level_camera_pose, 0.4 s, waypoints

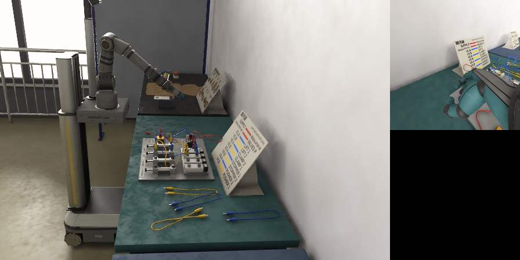R -42 593 1882, 52 74 43, 58 6 -81, 13, tips 14 22 91, 14 58 91, 5 36 62. Base. Camera 832, 2 39 92, 100 -6 0
R489648721552574543558506419013t500500500i500500500m500500500 B500500500

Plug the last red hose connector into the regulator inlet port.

R481657726503580561600498498013
